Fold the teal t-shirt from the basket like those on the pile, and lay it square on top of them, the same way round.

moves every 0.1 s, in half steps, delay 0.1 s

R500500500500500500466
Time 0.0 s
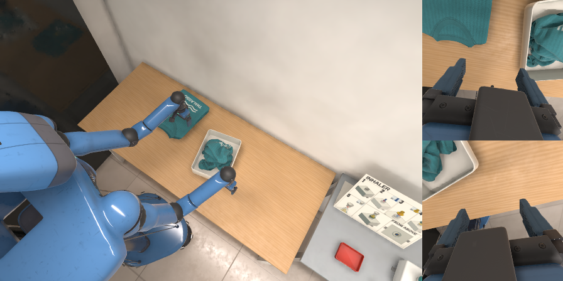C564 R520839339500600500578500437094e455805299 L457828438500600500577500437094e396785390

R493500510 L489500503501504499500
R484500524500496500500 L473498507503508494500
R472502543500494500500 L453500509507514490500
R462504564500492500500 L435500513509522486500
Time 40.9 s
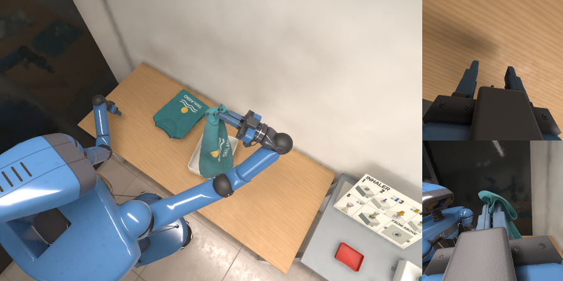C564 R508679362411477539541500591007e513754319 L337872478509597522593500462050e341839390

L585484450
L585488450500500497500
L586494448
L586496448501502499500
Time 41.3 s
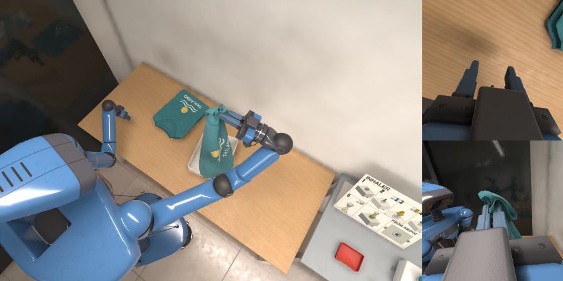C564 R508679362411477539541500591007e513754319 L356869466509597523593500462050e347843381

L585494450
L585492452501500499500
L583492451
L583494448500500497500
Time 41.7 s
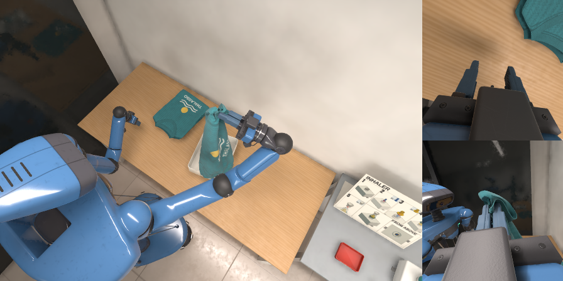C564 R508679362411477539541500591007e513754319 L375867455509597524592501462050e351845372

L583494448
L580494448501500499500
L582496447
L583496445
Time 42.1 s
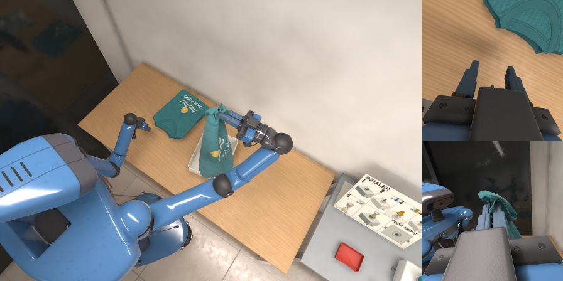C564 R508679362411477539541500591007e513754319 L393866443510596525593500462050e354846366

L585494447
L585496447501502499500
L583496448
L582496447500500497500
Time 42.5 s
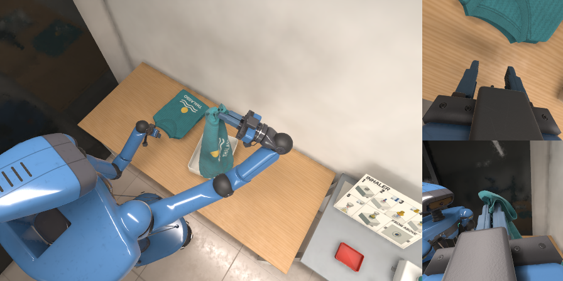C564 R508679362411477539541500591007e513754319 L411866431510596526592501462050e357846364

L582496447500500497500
L583496448
L582496450501500499500
L583498448
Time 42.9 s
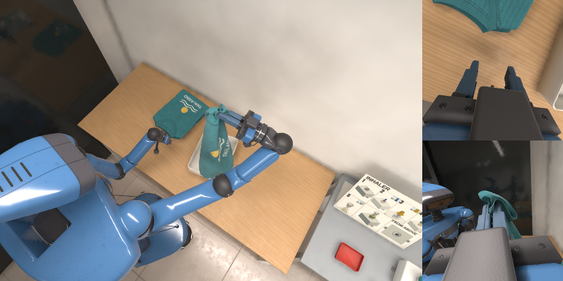C564 R508679362411477539541500591007e513754319 L430865419511596526592500462050e364845364

L585500450
L586500451501500499500
L586502448
L585504447500502497500
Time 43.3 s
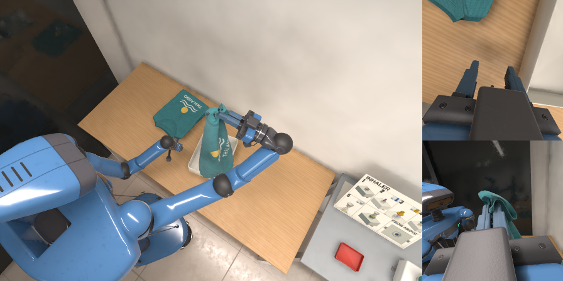C564 R508679362411477539541500591007e513754319 L448865408511595528593501462050e374843363

L579516452
L570528458
L553534469
L534530481
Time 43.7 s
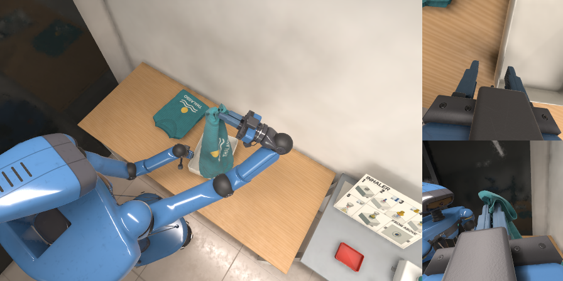C564 R508679362411477539541500591007e513754319 L465869398512595528592500462050e384839362

L514518492
L504504499501500499500
L500500500
hold
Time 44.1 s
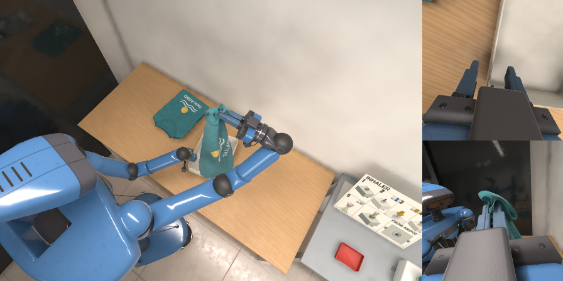C564 R508679362411477539541500591007e513754319 L468873396512595529592500462050e387838361

L499504501
L501528504
L503552509
L503564511
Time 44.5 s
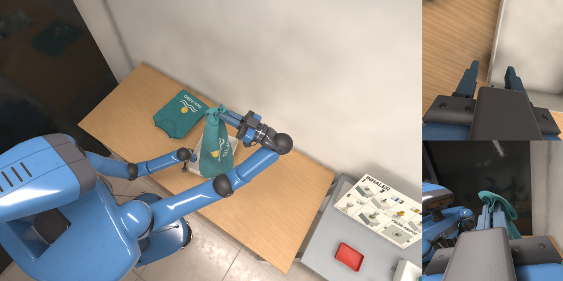C564 R508679362411477539541500591007e513754319 L469877397512595529592500462050e386838361

L503558511499500499500
L500534506
L500510500
hold
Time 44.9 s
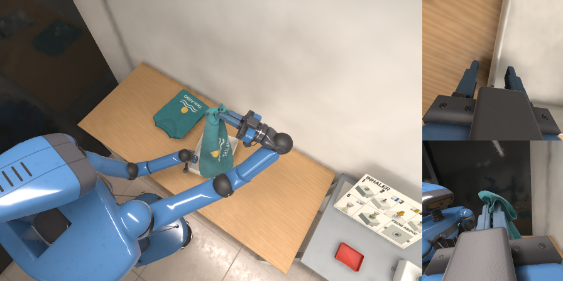C564 R508679362411477539541500591007e513754319 L469887399512595528592499462050e385838361

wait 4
L499500501500500500460
L500500500500500500460
L499500499500500500460
hold
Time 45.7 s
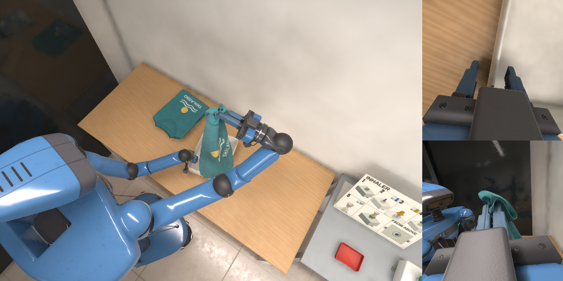C564 R508679362411477539541500591007e513754319 L469887399512595528592499462049e385839361

L500498500500500500460
hold
hold
hold
